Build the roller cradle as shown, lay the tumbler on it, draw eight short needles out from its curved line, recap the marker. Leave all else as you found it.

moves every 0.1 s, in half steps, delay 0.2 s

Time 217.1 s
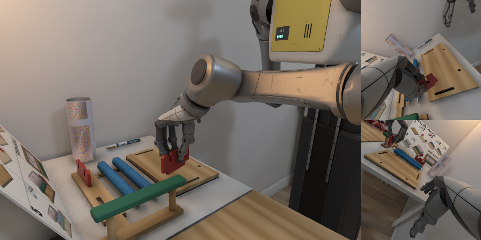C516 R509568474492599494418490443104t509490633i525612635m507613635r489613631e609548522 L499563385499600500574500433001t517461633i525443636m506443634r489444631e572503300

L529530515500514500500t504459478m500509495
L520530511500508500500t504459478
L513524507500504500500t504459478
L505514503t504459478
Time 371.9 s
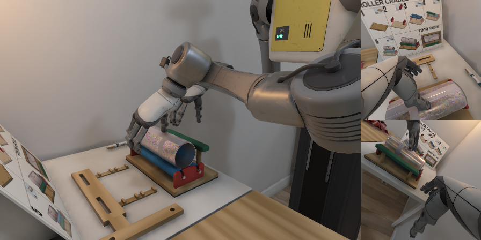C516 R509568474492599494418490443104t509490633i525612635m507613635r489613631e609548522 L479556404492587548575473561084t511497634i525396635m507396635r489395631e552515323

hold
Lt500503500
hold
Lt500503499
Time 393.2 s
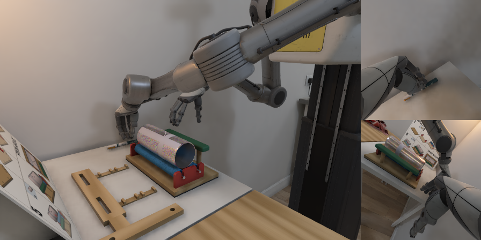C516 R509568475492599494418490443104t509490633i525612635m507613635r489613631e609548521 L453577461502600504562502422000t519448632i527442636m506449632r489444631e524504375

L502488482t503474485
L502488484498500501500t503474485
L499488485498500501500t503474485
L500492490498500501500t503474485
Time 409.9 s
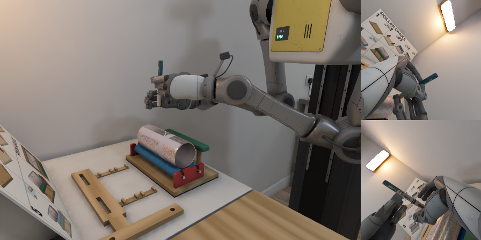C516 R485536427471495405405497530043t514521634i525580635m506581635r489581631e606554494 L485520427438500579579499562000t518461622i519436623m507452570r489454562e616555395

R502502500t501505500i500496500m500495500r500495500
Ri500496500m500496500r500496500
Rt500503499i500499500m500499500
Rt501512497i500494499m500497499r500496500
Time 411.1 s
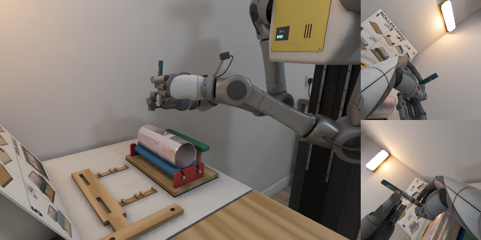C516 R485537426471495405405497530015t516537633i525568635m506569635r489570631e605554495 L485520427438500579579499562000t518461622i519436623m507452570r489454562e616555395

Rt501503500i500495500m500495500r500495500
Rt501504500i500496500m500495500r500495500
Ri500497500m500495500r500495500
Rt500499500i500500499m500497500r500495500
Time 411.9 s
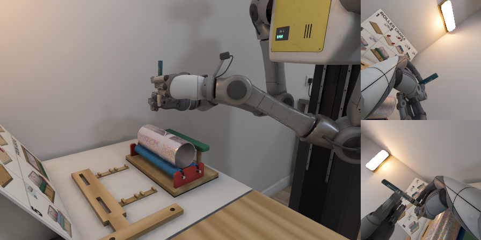C516 R485537426471495405405497530009t516537634i525562635m506561636r489558631e605554495 L485520427438500579579499562000t518461622i519436623m507452570r489454562e616555395

Rt503528487i497481492m499490495r500499500 Lt500497499i500504498
Rt501516492i498486494m499496499r500498500 Lt500499500i500501500
Rt500508497i498490496m500499500 Lt500501500i500499500
Rt499502500i498493498m500501502
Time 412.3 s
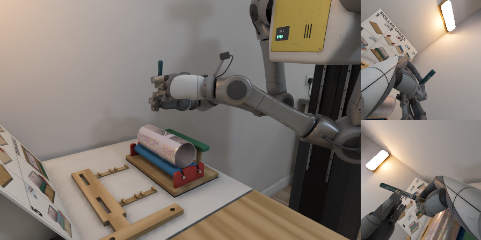C516 R485537426471496405405497530000t519551630i524558634m506555632r489557631e605554494 L485520427438500579579499562000t518461622i519437623m507452570r489454562e616555395

Rt499503499r500499500 Lt500501500i500499500
Rt499505498 Lt500501500i500499500
Rt500506498i499492497r500499500 Lt500503500i500497500
Rt500506498m500499499 Lt499507500i499493500m500500503r500501503
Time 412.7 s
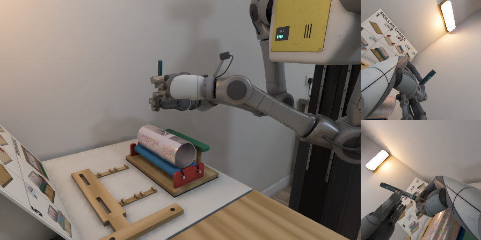C516 R485537426471495405405497530000t519549631i524558635m506555634r489555631e605554494 L485520427438500579579499562002t518462622i519435623m507452570r489454562e616555395

Rt500506498 Lt499509500i499492500m500501506r500501505
Rt500506498 Li499495500m500500507r500502507
Rt500506498 Lm500500506
Rt500506498 Lm500500504r500501504
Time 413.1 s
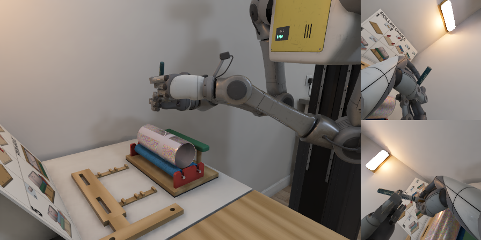C516 R485537426471495405405497530000t519549631i525558635m506555633r489554631e605554495 L485520427438500579579499562011t516469622i518429623m507453573r489455565e616555395

Rt500506498 Lt500502500i500498500
Rt500506498r500499500 Lt499505500i499495500
Rt500506498
Rt500506498
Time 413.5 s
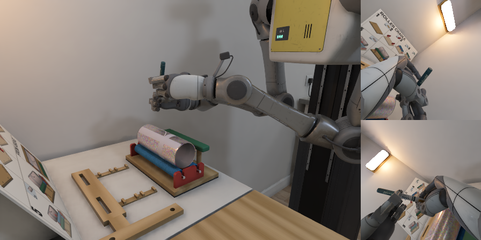C516 R485537426471495405405497530000t519549631i525558635m506555633r489554631e605554495 L485520427438500579579499562016t516473622i517426623m507453579r489456571e616555395

Rt500506497 Li500499500
Rt500506497
Rt500506498 Lt500501500i500499500
Rt500506498 L507498496500500502500t499505500i499495500e502502484
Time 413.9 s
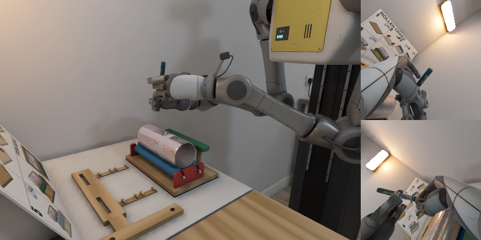C516 R485537426471495405405497530000t519549631i525558635m506555633r489553631e605554495 L485520427438500579579499562023t515477622i517422623m507453580r489456571e616555395

Rt500506498 L510496492t500501500i500499500
Rt500506498 L512494486497500503500t499504501i499497501e503504470
Rt500506498 L513492482497500505500t500501500i500499500
Rt500506497 L514492483497500505500t499505503i500495503
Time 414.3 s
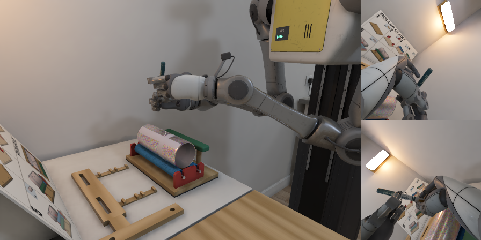C516 R485537426471495405405497530000t519549631i525558635m506555633r489553631e605554495 L486520426438500579579500562027t515480622i516419624m507453580r489456571e616555393

Rt500506497 L514492485497500505500t499503502i500497502
Rt500506497 L511494488t499505505i500495505
Rt500506498 L508496492500500502500t498507507i500493507
Rt500506498 Lt498509508i500494508
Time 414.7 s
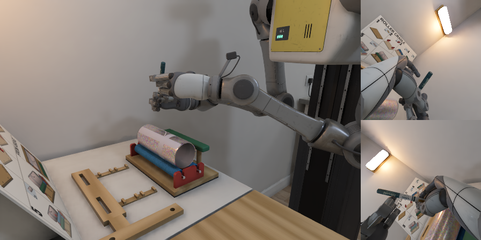C516 R485537426471496405405497530000t519549631i525558635m506555633r489553631e605554495 L488518422438500579578504562033t514484625i516415626m507453580r489456571e618556387

Rt500506498 Lt498510505i500491505
Rt500506498 Lt498508502i500492502
Rt500506498
Rt500506498
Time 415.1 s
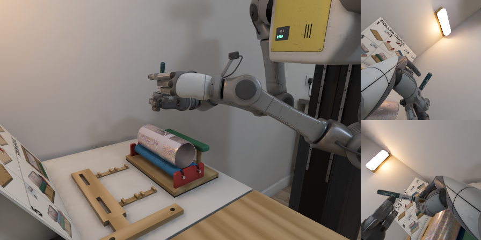C516 R485537426471496405405497530000t519549631i525558635m506555633r489553631e605554495 L489518421438499579578505562048t511494633i516405635m507453580r489456571e619556386

Rt500506498
Rt500506497
Rt500506497 L502500500
Rt500506497
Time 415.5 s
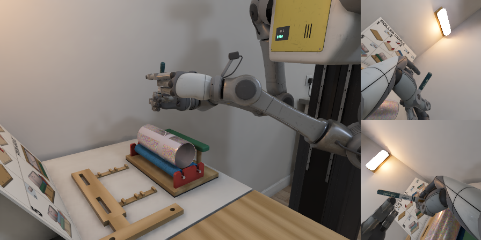C516 R485537426471496405405497530000t519549632i525558635m506555633r489553631e605554495 L489518421438499579578505562055t511499634i516400635m507453580r489456571e619556386

Rt500506498
Rt500506498
Rt500506498
Rt500506498
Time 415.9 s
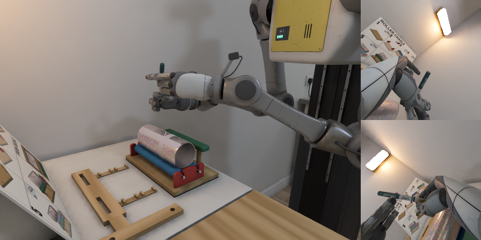C516 R485537426471496405405497530000t519549631i525558635m506555633r489553631e605554495 L489518421438499579578505562056t511499634i516400635m507453580r489456571e619556386

Rt500506498
Rt500506498
Rt500506497 Lt500499500i500503500
Rt500506497 L502498500501502502500t500498500
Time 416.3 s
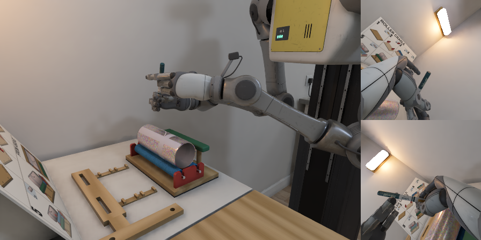C516 R485537426471496405405497530000t519549631i525558635m506555633r489553631e605554495 L489518421438499579578505562056t511499634i516400635m507453580r489456571e619556386

Rt500506498 L500500500505504503500t500494501i500507501m500500498r500500498
Rt500506498 L498500500510504502500t500498500i500503500m500500501r500500501
Rt500506498 L498500501514506503500t501497500i500504498m500500501
Rt500506498 L499500504515508506500i500503496
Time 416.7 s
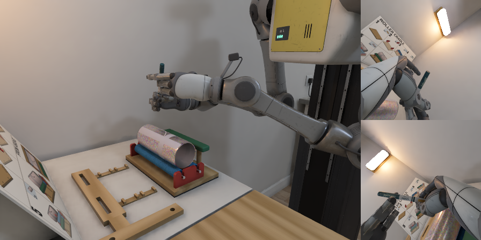C516 R485537426471495405405497530000t519549631i525558635m506555633r489553631e605554495 L489518421439497579579505561051t511496634i516404635m507453579r489456570e619556385

Rt500506498 L500500502517508506500t501496497i500504495
Rt500506497 L498500501519508505500i500504495
Rt500506497 L496500501517510504500t501496496i500504496
Rt500506497 L496502501517510506500t501495495i500504496
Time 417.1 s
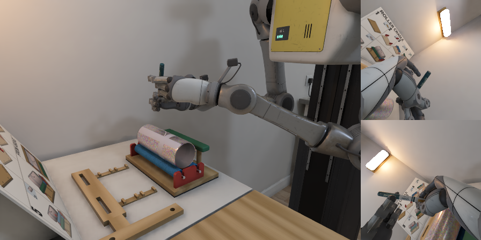C516 R485537426471496405405497530000t519549632i525558635m506555633r489553631e605554495 L488518422444486582582501557045t512492634i516410632m507453580r489456572e618556384

Rt500506498 L498502501517508506500t501495495i500504496
Rt500506498 L497502503519508505500t501496495i500504496
Rt500506498 L497500503517508504500t501496496i500504498
Rt500506498 L497500503516508504500t501497496i501504499
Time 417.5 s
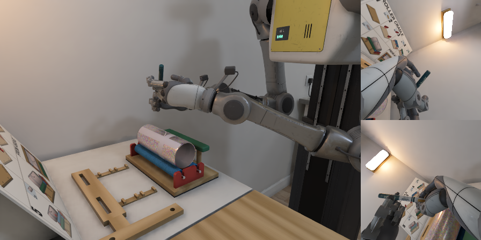C516 R484537426471496405405497530000t519549631i525558635m506555633r489553631e605554495 L487519422450473582586497551035t513486627i516415626m507453580r489456572e616556381

Rt500506498 L499500504516508504500t501496498i501504500
Rt500506498 L500500502511506505500t501494499i500505500
Rt500506497 L500500502505504503500t500497500i500504500
Rt500506497 L500498500504502501500t500498500i500502500
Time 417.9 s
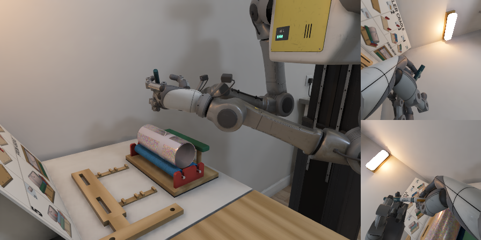C516 R485537426471496405405497530000t519549631i525558635m506555633r489553631e605554495 L486518423456461581589493545028t514482622i517421624m507453580r489456572e614557379

Rt500506497r500502500 L502498500t500499500
Rt500506498 Lt500497500
Rt500506498 Lt500499500i500502500
Rt499493503i500499500m501501502 Lt500499500i500500499
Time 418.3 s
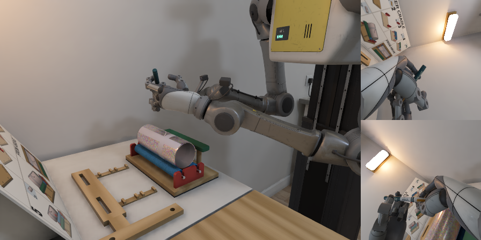C516 R485537426471496405405497530000t519550631i525558635m506555633r489553631e605554495 L486518423458457580590493543023t515478622i517424624m507453580r489456572e613557378

R501496502t499496503i500497500m501500502 Lt500498500i500499500
R502494507500498502500 Li500499500
R502492509499494504500t499498501i500499500m500500501
R500490508497492503500t501512495i498492497m499496498
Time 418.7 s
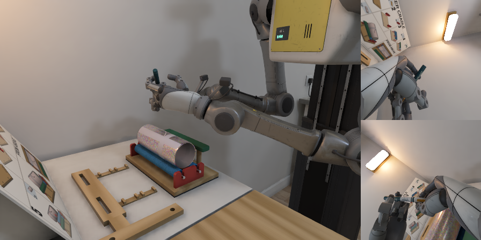C516 R485537427471495405405497530000t518546633i525558635m507555635r489555631e605554495 L486518423458457580590493543021t515476622i517424623m507453580r489456572e613557378

R500492508492490498500t503524489i497486494m499492496
R501496504489488495500t503524489i497486494r500496500
R502496500487488495500t501513495i498490496m500496498
R502498499485488492500t501510496i498491497
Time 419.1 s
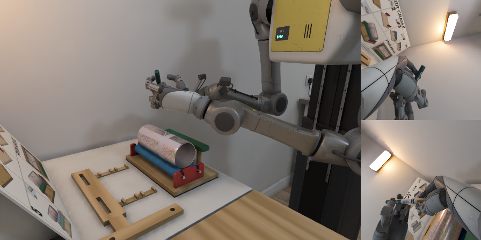C516 R485535428476492403403496524000t518548633i525557635m506553635r489555631e601554503 L486518423458457580590493543019t516475622i517424624m507453580r489456572e613557378

R500500498485488492500t501511496
R500498498487490493500t501511496m500498499r500504500
R502498500493494496500t501511496r499500500
Rt501512495m500497499
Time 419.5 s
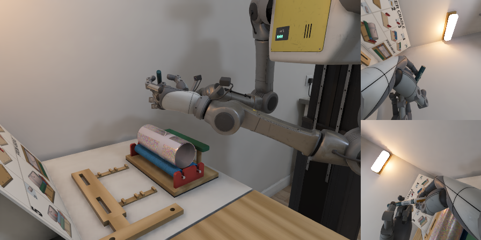C516 R485534428484483403401504515000t518548633i526557636m506552634r489551631e595554513 L486518423458457580590493543019t516475622i517424624m507453580r489456572e613557378

Rt501512495r500498500
Rt501512495
R500498498500500500500t501511495
R500494502498500500500t500507497i498494497m500500499r500502500
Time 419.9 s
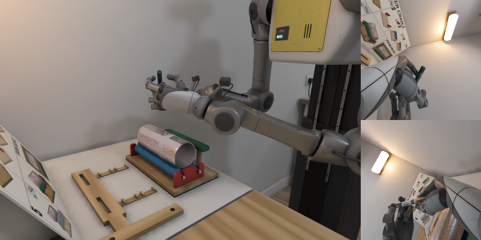C516 R485534428486480403401506513000t518548633i526557636m506553635r488552631e593553516 L486518423458457580590493543019t516475622i517424624m507453580r489456572e613557378

R499490506496498501500t499498500i499500499m500505500r500507500
R501492504494492501500t499493502i500504500m500508501r500509500
R501494502492486498500t499493501i500504500m500507501r500508500
R501498504491482494500
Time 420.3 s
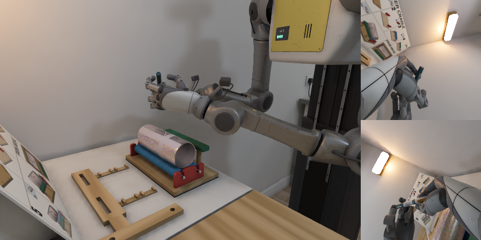C516 R484533429487478403401506512000t518547633i525557635m506554634r489554631e591553518 L486518423458457580590493543019t516475622i517424624m507453580r489456572e613557378

R501498502488480491500
R502500500487480486500t500499500
R502500499486480482500
R505502497486480480500
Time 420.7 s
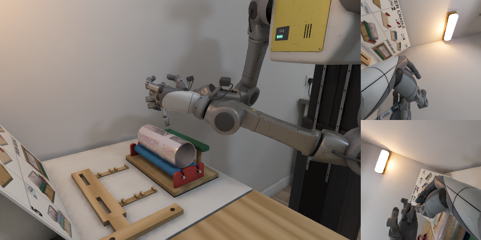C516 R485532429498471404401511499004t517541634i525561635m506561635r489562631e579548533 L486518423458457580590493543019t516475622i517424624m507453580r489456572e613557378

R505502497488482481500
R504500499492484484500
R504500501495488486500
R502500500499500498500
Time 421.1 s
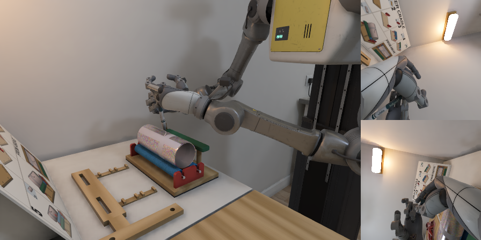C516 R485533429506460408404524483005t517540634i525561635m506561635r489562631e562539546 L486518423458457580590493543019t516475622i517424624m507453580r489456572e613557378

hold
hold
hold
hold
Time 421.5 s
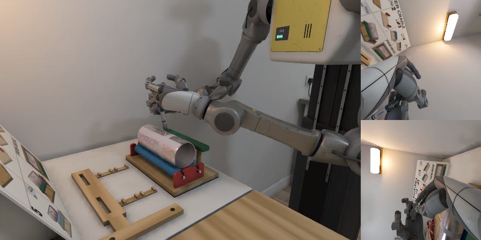C516 R486533429506459409405525483005t517540634i525561635m506561635r489562631e563539546 L486518423458457580590493543019t516475622i517424624m507453580r489456572e613557378

L505498495498500500500
L511500490497498497500
L516500485495498495500
L519498482494498492500
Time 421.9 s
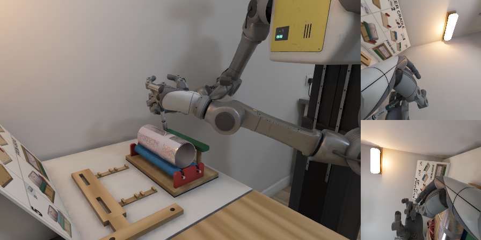C516 R486533429506459409405525483005t517540634i525561635m506561635r489562631e563539546 L487518423458458581590493543019t516475622i517424624m507453580r489456572e613557377

L520502478492496492500
L520502478490496491500
L518504484490496491500
L517506490490496489500
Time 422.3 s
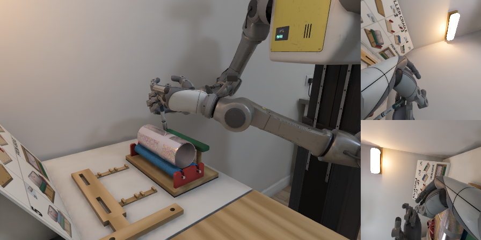C516 R486533429506459409405525483005t517540634i525561635m506561635r489562631e563539546 L490519419454466582588490546019t516475622i517424624m507453580r489456572e618556375

L514510495490496489500
L511510498490496491500
L510512502490496491500
L509512504490496491500
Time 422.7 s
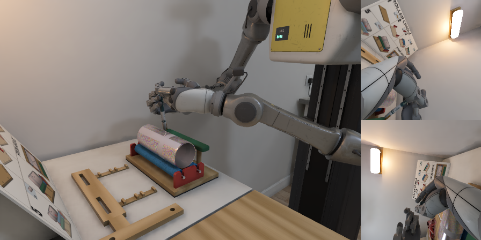C516 R486533429506459409405525483005t517540634i525561635m506561635r489562631e563539546 L493522417449476583586487549019t516475622i517424624m507453580r489456572e622556375

L509510504490496491500
L509510504490496489500
L510512502490496489500
L510512502490496491500
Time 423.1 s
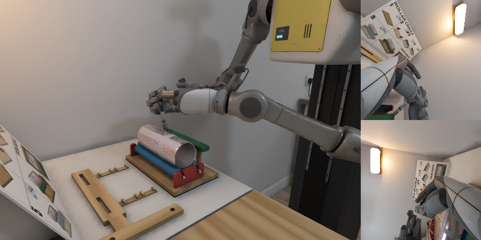C516 R486533429506459409405525483005t517540634i525561635m506561635r489562631e563539546 L494525418445486582583485553019t516475622i517424624m507453580r489456572e624556377

L509512504490496491500
L509514504490496489500
L507514504490496489500
L507512504490496491500
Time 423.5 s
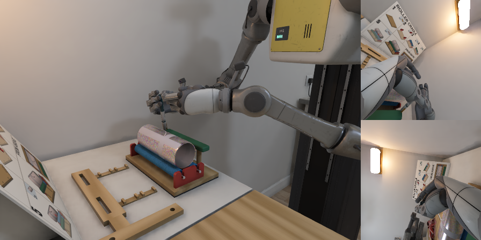C516 R486533429506459409405525483005t517540634i525561635m506561635r489562631e563539546 L495528419442497581580483557019t516475622i517424624m507453580r489456572e626556380

L509512504490498491500
L509512504490498489500e501500502
L510512502490496489500e498500500
L510510502490496491500
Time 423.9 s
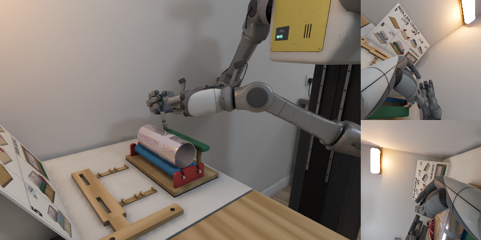C516 R486533429506459409405525483005t517540634i525561635m506561635r489562631e563539546 L497532420440508580578482560019t516475622i517424624m507453580r489456572e628555383

L507512504490496491500e495502497
L505512505490496489500e492502492
L505514505490496489500e489502493
L502516507490496491500e486502497
